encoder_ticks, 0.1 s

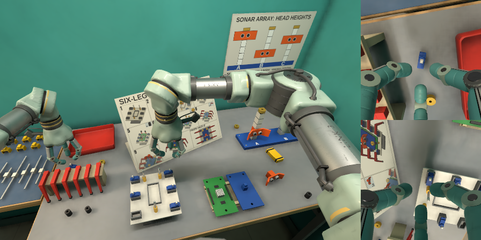R joints 95 23 -93 101 -126 108 63, 504 -75 165, 9 -3 -100, -93 35 -10, 28, tips 0 -22 147, 19 11 147, -20 11 147. L joints 81 26 -81 45 -136 111 3, 641 293 73, -6 3 -100, 94 34 -5, 28, tips 0 22 147, 19 -11 147, -19 -11 147. Torso joints 356. Base. Head -13 38. Camera 112 -19 603, 76 -18 -62, -23 -97 0
3125,2314,995,3196,613,3274,2770,28,0,-22,147,19,11,147,-20,11,147,2966,2340,1126,2565,498,3313,2085,28,0,22,147,19,-11,147,-19,-11,147,356,0,0,2048,1897,2480

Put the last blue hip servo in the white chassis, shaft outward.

3125,2314,995,3196,613,3274,2769,28,0,-22,147,19,11,146,-19,11,146,2959,2343,1096,2567,535,3276,1848,28,0,23,147,19,-11,147,-19,-11,147,356,0,0,2048,1896,2480
